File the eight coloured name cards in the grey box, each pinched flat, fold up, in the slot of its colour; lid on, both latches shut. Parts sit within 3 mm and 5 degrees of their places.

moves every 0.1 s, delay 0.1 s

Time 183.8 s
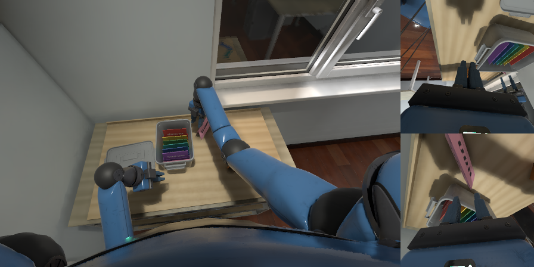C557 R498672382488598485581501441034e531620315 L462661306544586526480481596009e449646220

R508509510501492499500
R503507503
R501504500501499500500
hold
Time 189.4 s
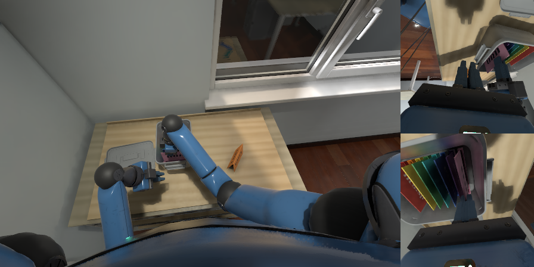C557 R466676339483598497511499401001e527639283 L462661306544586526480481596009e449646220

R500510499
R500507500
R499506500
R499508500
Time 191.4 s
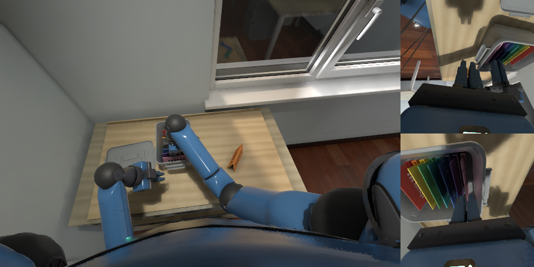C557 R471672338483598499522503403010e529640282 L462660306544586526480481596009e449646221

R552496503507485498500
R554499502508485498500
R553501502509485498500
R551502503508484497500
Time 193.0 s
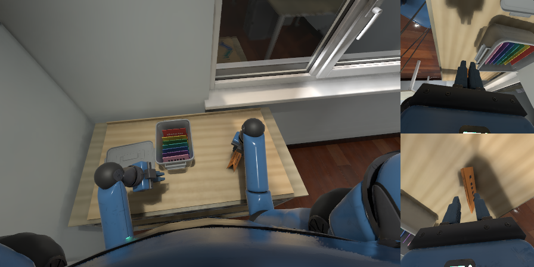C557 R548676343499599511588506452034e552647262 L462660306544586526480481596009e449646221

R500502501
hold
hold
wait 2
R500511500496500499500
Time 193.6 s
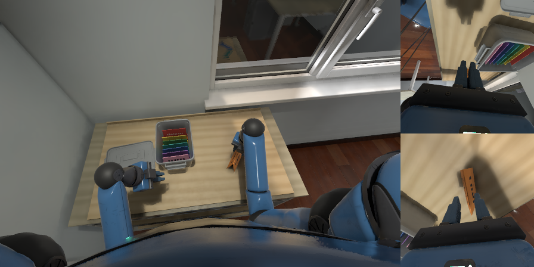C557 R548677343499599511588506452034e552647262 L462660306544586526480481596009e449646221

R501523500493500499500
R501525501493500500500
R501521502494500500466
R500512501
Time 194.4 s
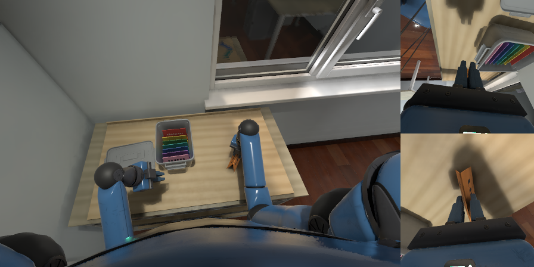C557 R548688344500600500588500452011e552647266 L462660306544586526480481596009e449646221

R500502500
hold
R500499499501500500500
R500489495505500500500
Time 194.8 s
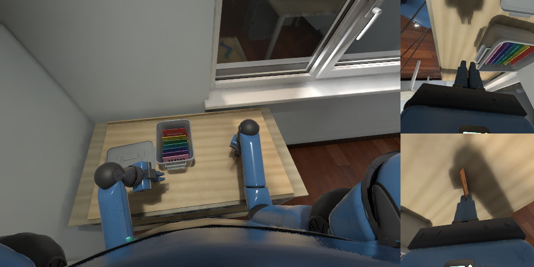C557 R548687344500600500588500452001e552647266 L462660306544586526480481596009e449646221

R499474492511500500500
R500459489516500501500
R500449488518501501500
R498445492517502502500
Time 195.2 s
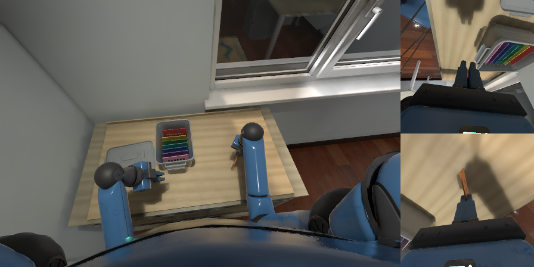C557 R548677341500599515588508453001e552648257 L462660306544586526480481596009e449646220

R491448497514503503500
R475460505510507507500
R459474513506512511500
R450488519500515512500
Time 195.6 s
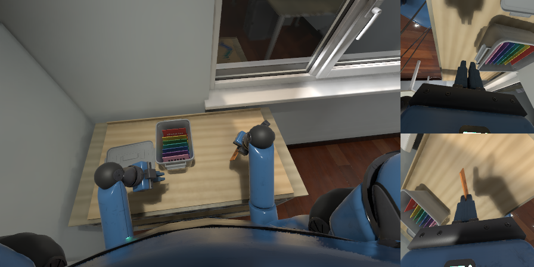C557 R543655340496593537584523450001e552648254 L462660306544586526480481596009e449646221

R447498522496515511500
R445502522495515511500
R444502522495516511500
R447501522494516510500
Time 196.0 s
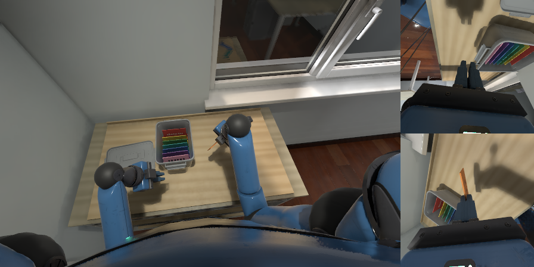C557 R521653348489593536565534432001e548647267 L462660306544586526480481596009e449646220

R450501521492515508500
R451500522491514506500
R451499523490515504500
R451498524490515502500
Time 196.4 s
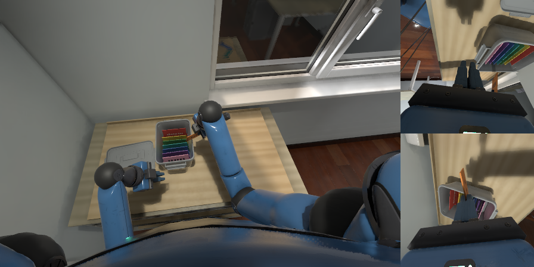C557 R498653358486595528544532416001e537642282 L462660306544586526480481596009e449646221

R452498524489514500500
R456498523487512496500
R460498522486511494500
R469498517489509494500
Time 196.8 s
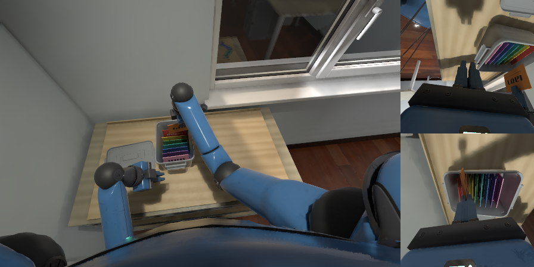C557 R477653368492599513525515404001e522629299 L462660306544586526480481596009e449646221

R478499511492506496500
R487500506495504498500
R493500503498503499500
hold
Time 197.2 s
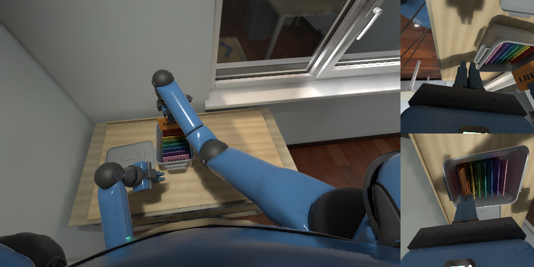C557 R467653373499600500515500401001e512615310 L462660306544586526480481596009e449646220

R499500501500500500500
R500500500
hold
hold
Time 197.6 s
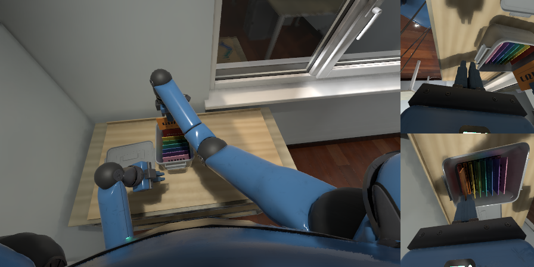C557 R466653374500600500514500401001e511614311 L462660306544586526480481596009e449646221

R501510500
R503521499
R504531499500501499500
R503537499
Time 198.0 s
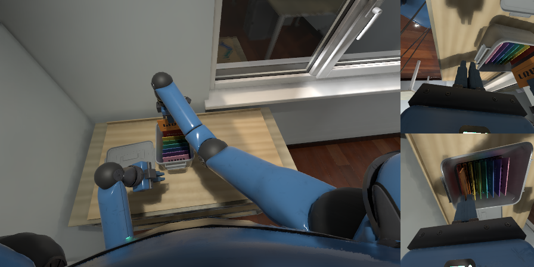C557 R467658373500600500514500401001e512616310 L462660306544586526480481596009e449646221

R501539499
R499536500
R499527500
R500517500
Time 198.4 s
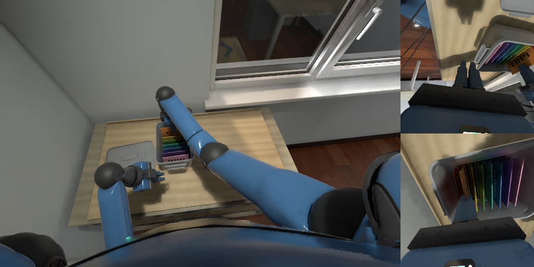C557 R467674373501600499513499401001e513618308 L462660306544586526480481596009e449646221

R501510500
R500508500
R500507500
R500507500
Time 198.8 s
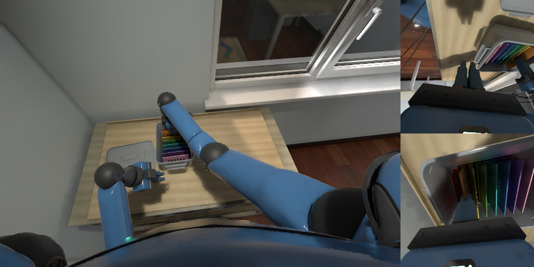C557 R467680373501600500513500401001e513618309 L462660306544586526480481596009e449646221

R501510500500502500500
R502511500500503500500
R502511500500503500500
R501510500500503500514
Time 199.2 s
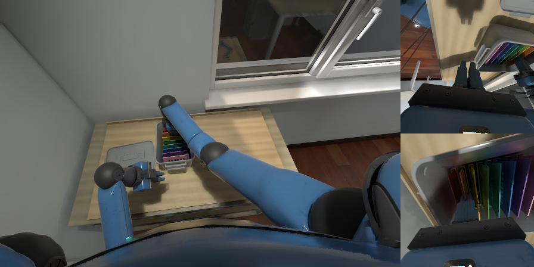C557 R467685373501600500511500401001e513618309 L462660306544586526480481596009e449646220

R501506499500503500508
hold
hold
hold
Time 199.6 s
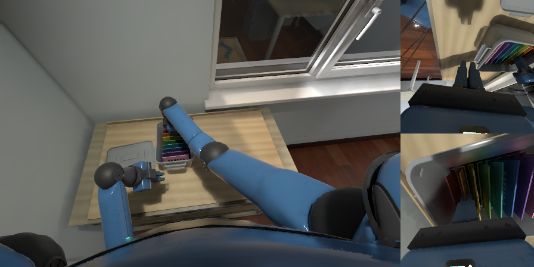C557 R468686374500600500508500400001e513617309 L462660306544586526480481596009e449646221

hold
R499497500500500500500
R499485500
R499471499
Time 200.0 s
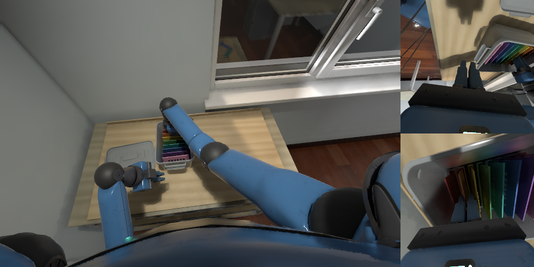C557 R468687373501600500507500400009e513617309 L462660306544586526480481596009e449646220

R496460493500498500500
R492457484500496500540
R485468471500493500540
R481482463499491500540
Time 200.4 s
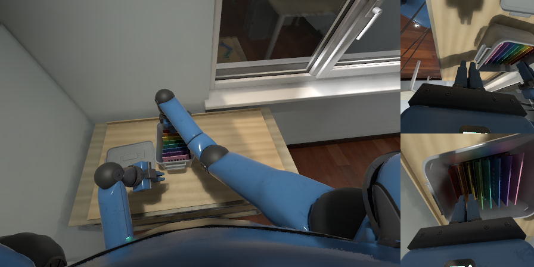C557 R466672370500600500510500401009e513620306 L462660306544586526480481596009e449646220

R483493467499492500540
R488498477499494500540
R493500486499496500540
R495500493500498500539
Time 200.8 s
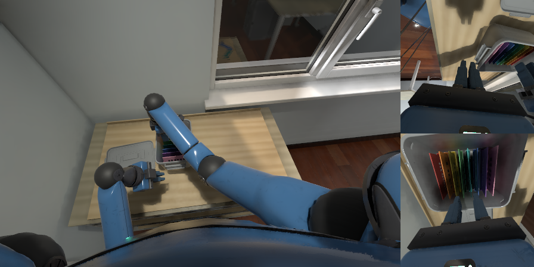C557 R459667357500600500521500402037e511624299 L462660306544586526480481596009e449646221

hold
R499500499
R500500499
hold
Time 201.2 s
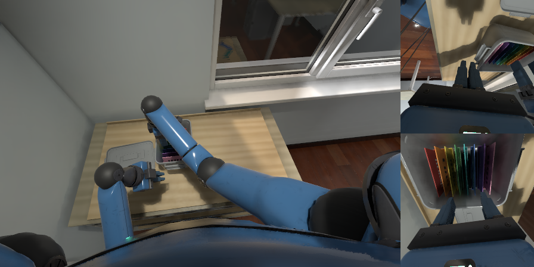C557 R458667355500600500523500403067e511624298 L462660306544586526480481596009e449646220

hold
hold
B500502500
B500509500
B500520500
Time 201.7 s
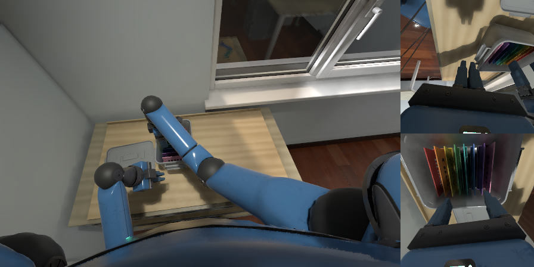C557 R457667355500600500523500403076e511624298 L462660306544586526480481596009e449646220

B500530500
B500538499
B500544499
B500548500
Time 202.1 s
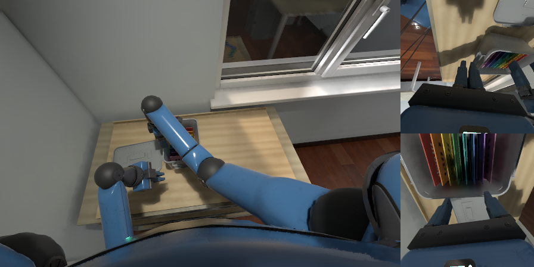C557 R457667355500600500523500403076e510624298 L462660306543586526480481596009e448646220

B499550500
B499550499
B500547499
B500543500
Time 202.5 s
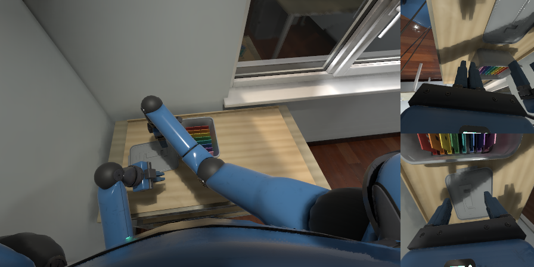C557 R458667355500600500523500403076e511624298 L462660306544586526480481596009e449646220

B499537500
B500529499
B500520499
B500509500
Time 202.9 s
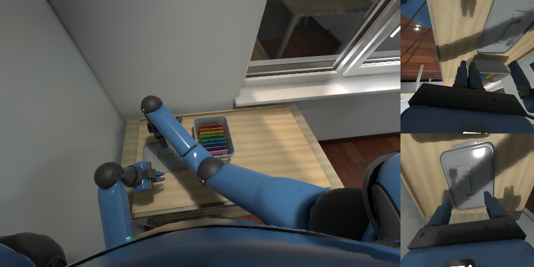C557 R458667355501600500523500403076e512624298 L463661306544586526480481596009e451646221

hold
hold
hold
hold
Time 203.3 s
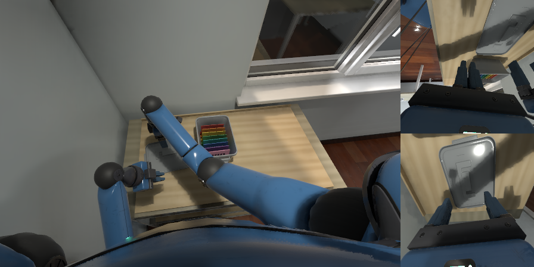C557 R457667355500600500523500403076e510624298 L462660306544586526480481596009e449646221

hold
hold
hold
hold
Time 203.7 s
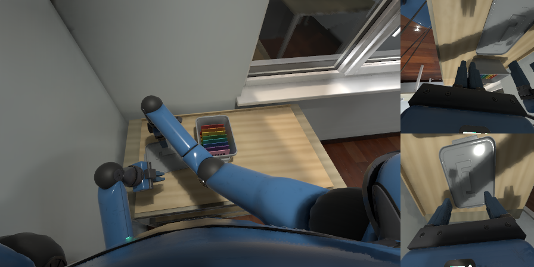C557 R458667355500600500523500403076e511624298 L462660306544586526480481596009e450646221

hold
hold
hold
hold
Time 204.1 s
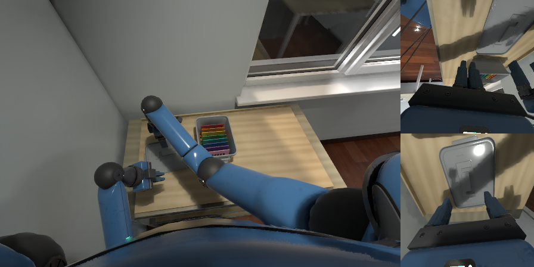C557 R457667355500600500523500403076e510624298 L462660306544586526480481596009e449646221

hold
hold
hold
R501509500
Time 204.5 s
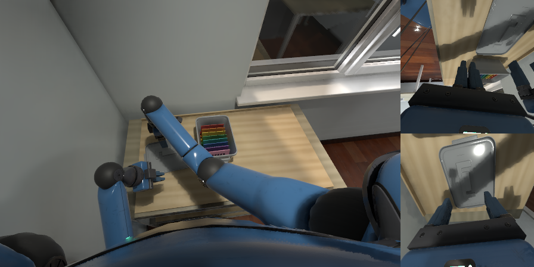C557 R458667355500600500523500403076e511624298 L462660306544586526480481596009e449646221

R501518500
R501523501
R500525502
R501526501
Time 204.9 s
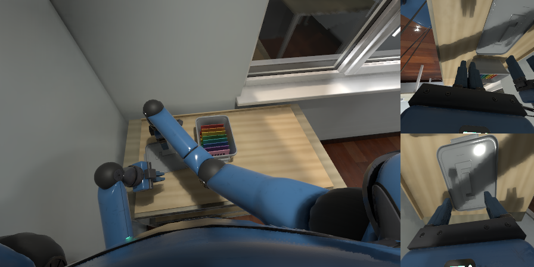C557 R458673355500600500523500403076e512625297 L462660306544586526480481596009e449646221

R501526500
R501526499
R502525500
R502524500
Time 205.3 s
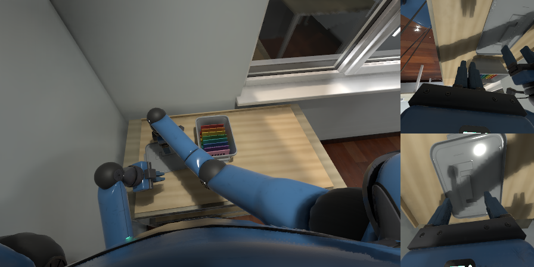C557 R458685355500600500523500403076e512626297 L462660306544586526480481596009e449646221

R501524500
R500525500
R500524500
R500521500
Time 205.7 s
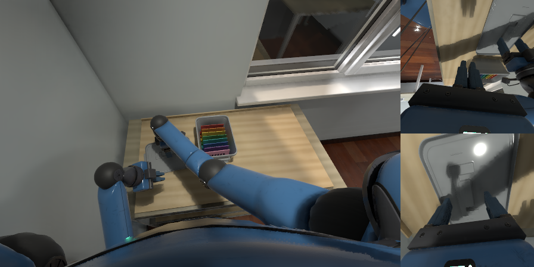C557 R459697355500600500523500403076e512625297 L462660306544586526480481596009e449646221

R500517499500500501468
R500509499
R500502500
hold
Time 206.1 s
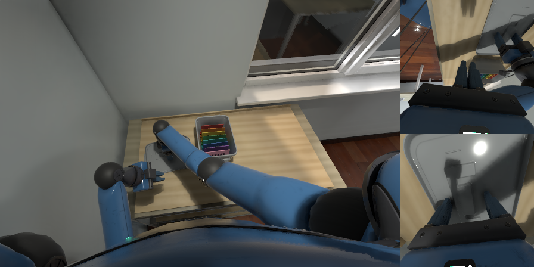C557 R459704355500600500523500403076e511624299 L462660306544586526480481596009e449646221

hold
hold
R500498500
R500487500
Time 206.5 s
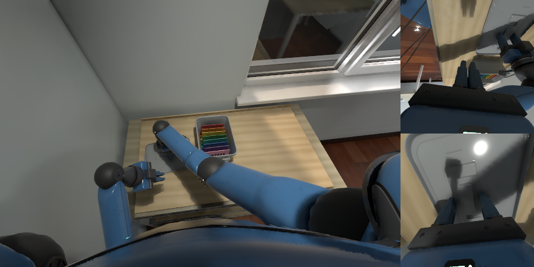C557 R459704355500600500523500403056e511624299 L462660306544586526480481596009e449646221

R499471501
R499458499
R500450497500501500500
R503447498499502502500
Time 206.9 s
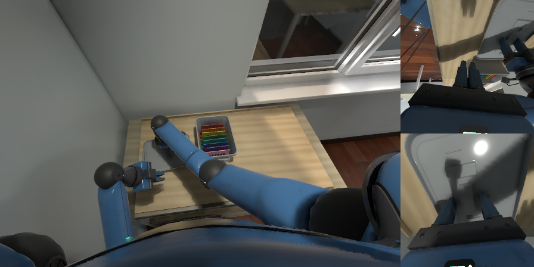C557 R458693355499600500523500403056e513626297 L462660306544586526480481596009e449646220

R505447499498504505500
R507448499498508509500
R508449498496511514500
R511452497494514519500
